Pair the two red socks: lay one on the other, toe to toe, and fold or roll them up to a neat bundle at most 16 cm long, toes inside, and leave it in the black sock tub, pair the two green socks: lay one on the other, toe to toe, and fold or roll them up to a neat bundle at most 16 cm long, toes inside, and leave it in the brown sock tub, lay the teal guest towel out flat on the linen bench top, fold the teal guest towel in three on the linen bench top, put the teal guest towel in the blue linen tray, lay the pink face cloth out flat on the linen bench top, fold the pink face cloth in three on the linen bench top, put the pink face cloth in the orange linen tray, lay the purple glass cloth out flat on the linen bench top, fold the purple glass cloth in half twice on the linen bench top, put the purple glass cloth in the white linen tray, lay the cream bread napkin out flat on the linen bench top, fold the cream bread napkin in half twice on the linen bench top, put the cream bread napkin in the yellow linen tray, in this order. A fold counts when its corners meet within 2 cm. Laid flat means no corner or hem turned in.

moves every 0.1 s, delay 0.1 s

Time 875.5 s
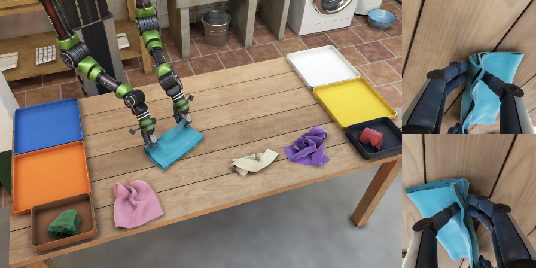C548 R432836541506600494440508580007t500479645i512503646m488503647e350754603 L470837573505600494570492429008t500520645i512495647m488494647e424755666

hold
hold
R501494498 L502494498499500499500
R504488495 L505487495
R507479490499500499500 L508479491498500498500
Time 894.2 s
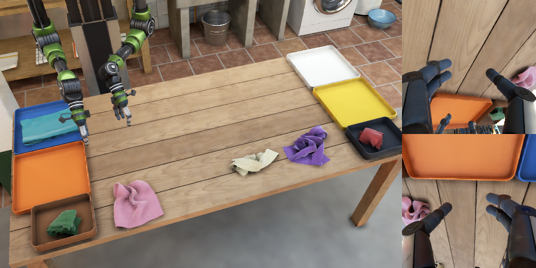C548 R362816531505597478463523590058t500462645i512537646m488537646e310757634 L402816559505597477561479424058t500538645i512463647m488463646e419757666

hold
hold
hold
hold
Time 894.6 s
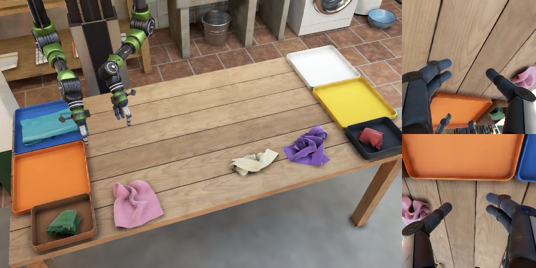C548 R362816531506597478463523590058t500462645i512537646m488537646e310757634 L402816560505597477561478424058t500538645i512463647m488463646e419757666

R505493493499501499500t500502500i500498500m500498500 L505493491499501500500t500497500i500502500m500502500
R510485485 L510485482498501499500t500498500m500501500
R517474474498502497500t500506500i500496500m500496500 L517474469497502499500t500494499i500504500m500504500
R522466466497502497500t500501500i500499500m500499500 L522467459496503498500t500499500i500501500m500501500
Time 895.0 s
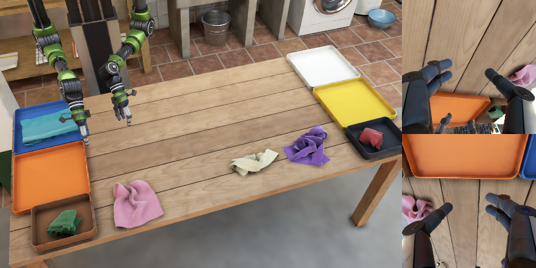C548 R364813528506597477464524590056t500463645i512536646m488536647e311757633 L404813556505597476561477424055t500536645i512464647m488463646e419757665

R526462461497503496500t500504500i500497500m500496500 L525462452495504498500t500496500i500503500m500504500
R528460459496503496500t500500501i500500501m500499500 L526460449495504498500t500500501i500502500m500502500
R529459459496503495500t500504500i500497500m500497500 L527459449495503498500t500497500i500503500m500502500
R529458460496503495500t500499500i500499500m500499500 L527458449495503498500t500501500i500501500
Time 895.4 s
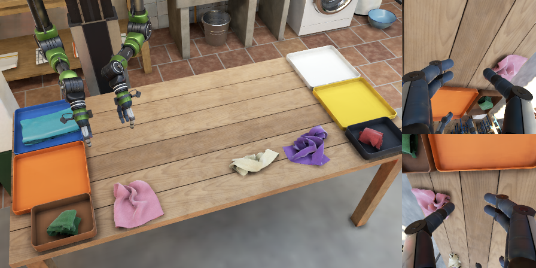C548 R372802516510596473468528590050t500466646i512534647m488533647e317757623 L412802541506596471557473422050t500533646i512467647m488466646e417757657

R528459460496503495500t500499500m500499500 L527458449495503498500
R527459459496503496500m500501500 L527458449495504498500
R527459458496503496500 L527459449495504498500
R527459458496503496500 L527458449495504498500
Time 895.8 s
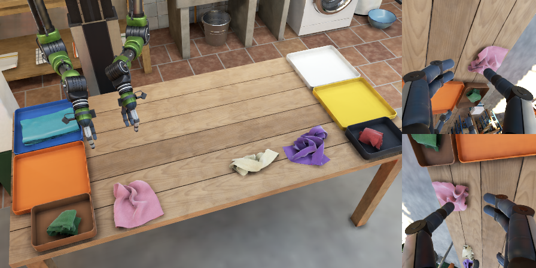C548 R382789502513594469472534590050t500466646i512533647m488533647e324754611 L421789524507594466554468422050t500534645i512467647m488467646e416755643

R528459458496503496500 L527458449495504498500
R528458458496503495500 L527457449494504497500
R528458458496503495500 L527457449494503497500
R528458459496503495500 L527456450494503498500
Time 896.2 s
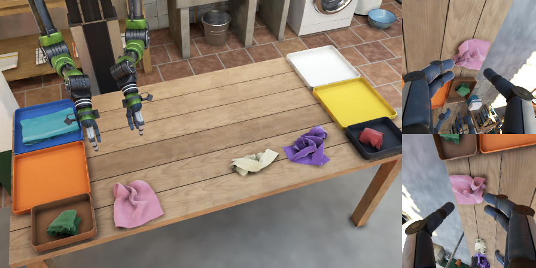C548 R391776488517592465477538590050t500466646i512533647m488533647e332749598 L430776507507592461549463421050t500534645i512467647m488467646e417750629

R528459459496503496500 L527456450495503498500
R528459459496503496500 L527457451495504498500
R527461462496502496500 L525460453495504498500
R525464465497502496500 L523464457495503498500
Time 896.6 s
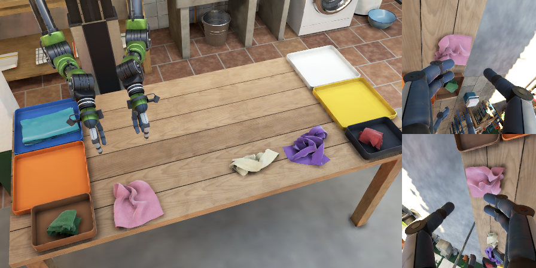C548 R400763474520590461482543589050t500466646i512533647m488533647e340741585 L438762490508590456545458422050t500534645i512467647m488467646e421743614

R520470472497502497500 L518470465496502499500
R515476479498502497500 L514477473497502499500
R509485488498501498500 L508485484
L504491493
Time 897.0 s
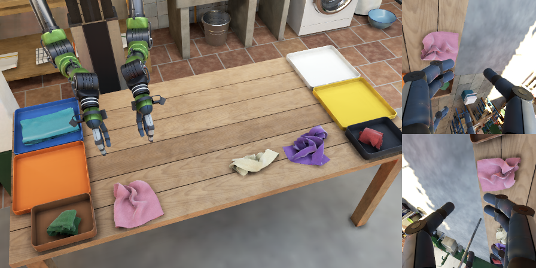C548 R407754465522588458485545588050t500466646i512533647m488533647e347733576 L445753479508588453543454422050t500534645i512467647m488467646e424735603

hold
hold
hold
hold
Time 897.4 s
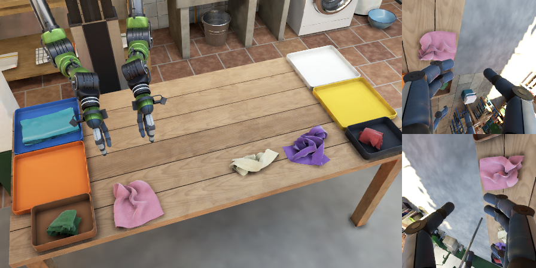C548 R408753464523588457486546588050t500466646i512533647m488533647e347732575 L445752477508587452542454422050t500534645i512467647m488467646e425734602

hold
R499501501 L499501501
R499505502e501504498 L499505501e500504498
R499510502e501510498 L499511501e500510498
R499516502e501516497 L499517501e501517498
R500521501e501521497 L500522501e501522498
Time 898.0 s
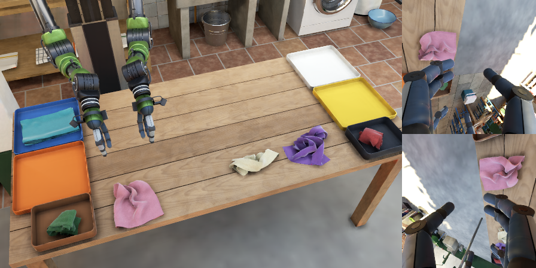C548 R408755464522588457486546588050t500466646i512533647m488533647e347733575 L445754477508587452542454422050t500534645i512467647m488467646e425735602

R500527501e501524498 L500527501e501525498
R500532501e500526498 L500532501e500527499
R499532501e500527499 L500532501e500527499
R499530501e500527498 L499529502e500527499
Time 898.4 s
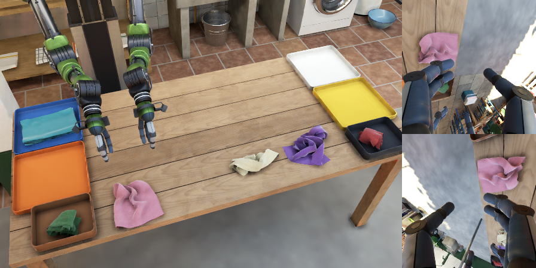C548 R408763464522588457486546588050t500466646i512533647m488533647e347741575 L445762477508587452542454422050t500534645i512467647m488467646e425743602

R499529501e501526498 L499529502e500527499
R499527501e501526498 L499527502e500526498
R500527502e501526498 L500527501e501526498
R500527501e501526498 L500527501e501526498
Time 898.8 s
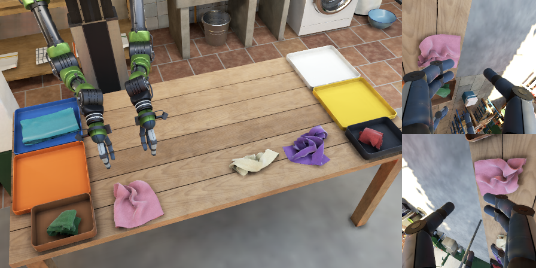C548 R408773464523588457486546588050t500466646i512533647m488533647e347750575 L445772477508587452542453422050t500534645i512467647m488467646e424752602

R500527501e501526498 L500527501e501526498
R500526501e501526498 L500526501e500526498
R499526501e501526498 L500527501e500527498
R499528502e501527498 L499528501e500527498
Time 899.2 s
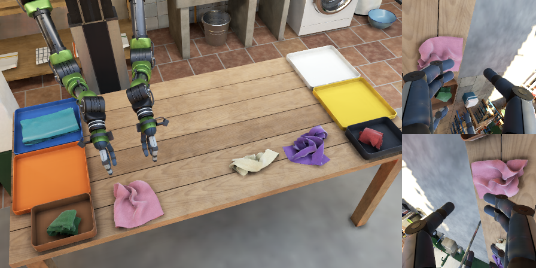C548 R408782464523588457486546588050t500466646i512533647m488533647e347759575 L445781477508587452542453422050t500534645i512467647m488467646e425761602

R499527502e501527498 L499527501e500527498
R499528501e501527498 L499528501e500527498
R500527501e501526498 L500526501e500527498
R500527501e501526498 L500527502e501527498
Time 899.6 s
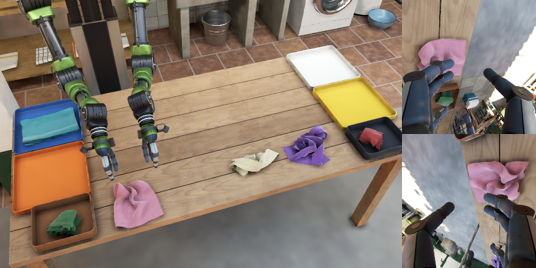C548 R408791464522588457486546588050t500466646i512533647m488533647e347768575 L445790477508587452542453422050t500534645i512467647m488467646e424770602

R500527501e501526498 L500527502e501527499
R500527501e501526498 L500528502e500527499
R499527501e501526498 L499527501e500527498
R499526501e501526498 L499526501e500527498
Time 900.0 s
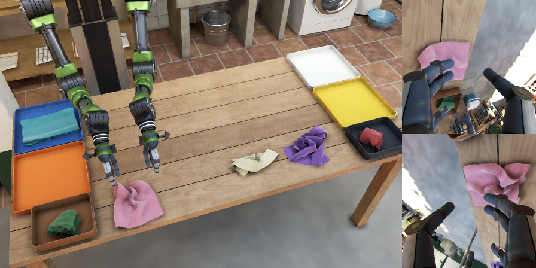C548 R408800464523588457486546588050t500466646i512533647m488533647e347777575 L445799477508587452542454422050t500534645i512467647m488467646e425779602

R499527501e501526498 L499526501e500527498
R499528501e501526498 L500527501e500527498
R500528501e501526498 L500528501e501527498
R500527502e501527498 L500528501e501527498
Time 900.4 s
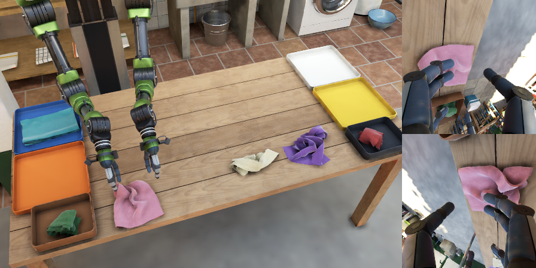C548 R408809464523588457486546588050t500466646i512533647m488533647e347787575 L445808477508587452542453422050t500534645i512467647m488467646e424789602

R500526502e501527498 L500526501e500527498
R500523501e501526498 L500523501e500526497
R499519501e501523497 L499518501e500523497
R499513501 L499513501
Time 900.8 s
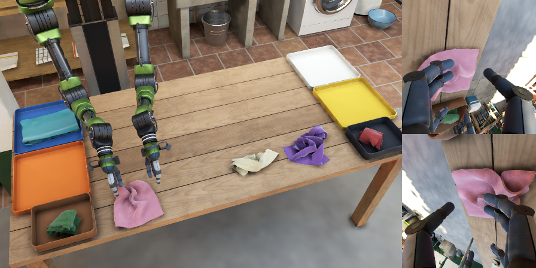C548 R408818464522588457486546588050t500466646i512533647m488533647e347796575 L445817477508587452542454422050t500534645i512467647m488467646e425798602

R499507501e501509498 L499507501e500509498
hold
hold
L500500501
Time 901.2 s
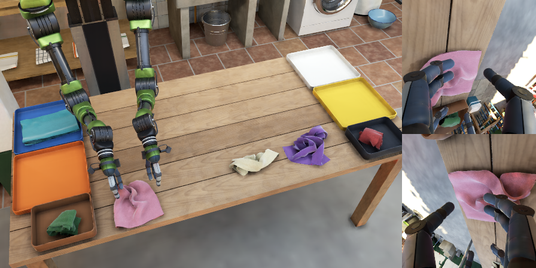C548 R408822464523588457486546588050t500466646i512533647m488533647e347800575 L445821477508587452542453422050t500534645i512467647m488467646e425802601

hold
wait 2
R499501497 L499501497
R499502492 L498502491500501499500
R499503486500499501500 L497504485
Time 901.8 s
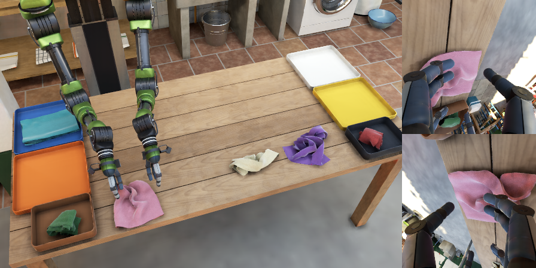C548 R408822463522588457486546588050t500466646i512533647m488533647e347800575 L445821477508587452542453422050t500534645i512467647m488467646e425802601

R499506482 L496507480500501499500
R499508480499498501500 L496510478500502499500
R499510479499498502500 L496512478500502498500
R499513481499498502500 L497514479500502498500
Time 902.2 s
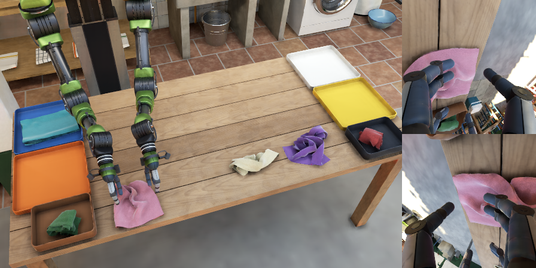C548 R408824458522588458484546587050t500466646i512533647m488533647e348797571 L444824470508587452540453421050t500534645i512467647m488467646e424798597

R499515483499498502500 L498516481500502498500
R500519486499498501500 L499519484500502498500
R500521489499498501500 L500522488
R501521492 L500523492500501499500
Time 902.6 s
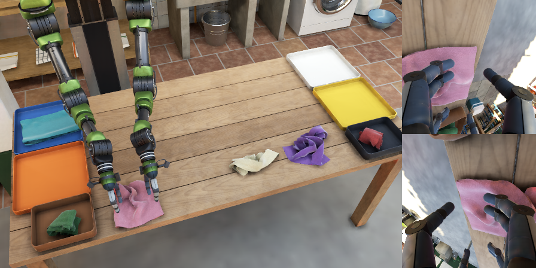C548 R408830452521588457481546587050t500466646i512533647m488533647e349792567 L444829464509588453537453420050t500534645i512467647m488467646e424792591

R501521496 L500521495
R500518498 L500518498
R500514500 L500514500
R499508501
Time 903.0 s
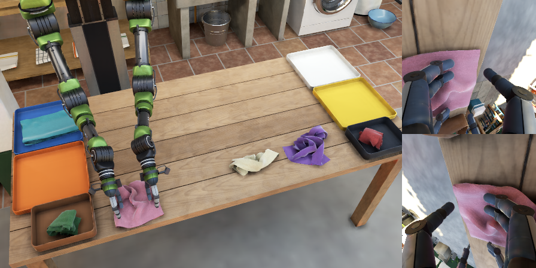C548 R408836450521588457480547586050t500466646i512533647m488533647e350789564 L444836461509588453537453420050t500534645i512467647m488467646e425789589

L500504502
hold
hold
hold
hold
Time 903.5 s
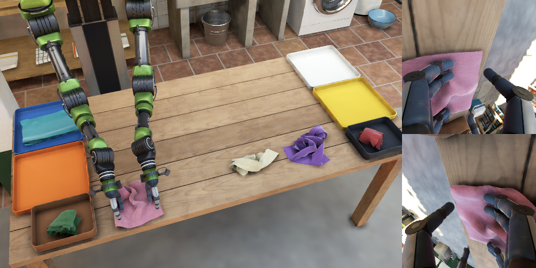C548 R408838450521588457480547586050t500466646i512532647m488533647e350789564 L444838461509587452537453420050t500534645i512467647m488467646e425788588

hold
hold
R499498502 L501498502
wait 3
R499493504 L499501502500501499500
R498488507 L498503502500501497500
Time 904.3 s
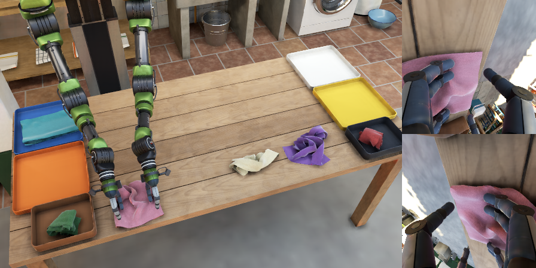C548 R408838450521588457480547586050t500466646i512532647m488533647e350789564 L444838462509587452537453420050t500534645i512467647m488467646e425788588

R498484508 L498505501501501496500
R498483508 L497505501501501496500
R499487507 L498503501
hold
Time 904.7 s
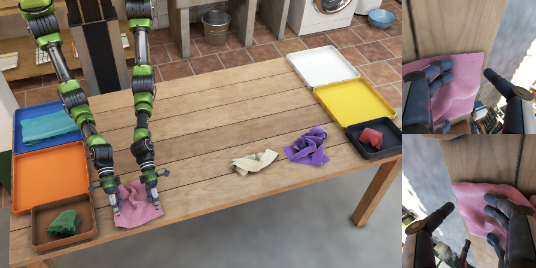C548 R407834452521588457480547586050t500466646i512532647m488533647e349792566 L444840461512588453534452419050t500534645i512467647m488467646e424788588

hold
Li500499500
R499499501
hold
R499498501
R496493504 L499499504501500501500
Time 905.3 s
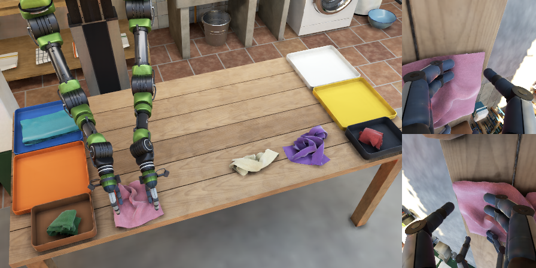C548 R407833452521588457480547586050t500466646i512532647m488533647e349792567 L443840461513588453533452419050t500534645i512468646m488467646e424787588

R493487508 L499500507503500501500
R488481513 L498501510506500502500i500498500
R485476518 L496501513508500503500i500498501
R482474521 L495501515509501503500
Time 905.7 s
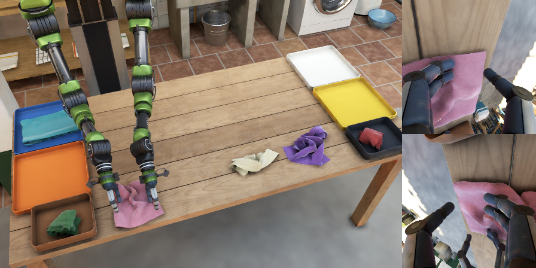C548 R406830454521588457480547586050t500466646i512532647m488533647e348795569 L443841463512589456534455417049t500534645i512468646m488467646e424788588

R481474522 L495501516509501503500i500497501
R479477523 L495502516510501503500
R478479523 L495502516510500503500
R477481524 L495502516510500503500i500496500
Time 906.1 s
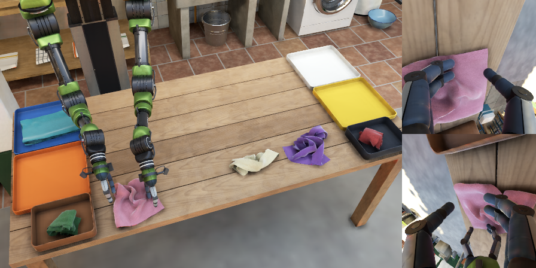C548 R400822460521588457480547586050t500466646i512532647m488533647e344801574 L442841467508593465535464413049t500534645i512468647m488467646e424789588

R476482524 L495502516510500503500
R476484525 L495502516509501503500
R476485525 L495502516509501504500i500496501
R478488525499502500500 L495503516509501503500m500499501
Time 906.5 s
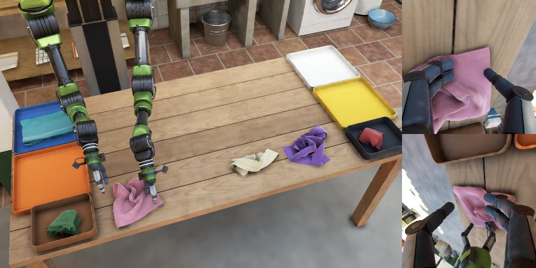C548 R392816468521588457480547586050t500466646i512532647m488533647e339807579 L440842472505597475536475410049t500534645i512467646m488468646e424788588

R480491525498504499500 L495502516509500503500
R482493524497506498500 L495502515508500503500
R483494523497507497500 L496503514507500503500i500496501m500498500
R484495523496508497500 L496503514507500502500
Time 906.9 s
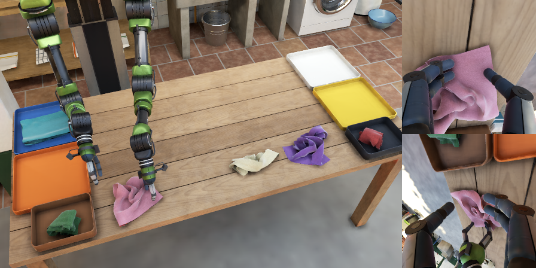C548 R385813475521587455484549586050t500466646i512532647m488533647e336811585 L438843477501599485536486408050t500534645i512467647m488468647e424788588

R484496522496508497500 L496503514507500502500
R487497521496508497500 L496502513506500502500
R489497518496507497500 L497502511506501502500
R492498515497506498500 L497502509
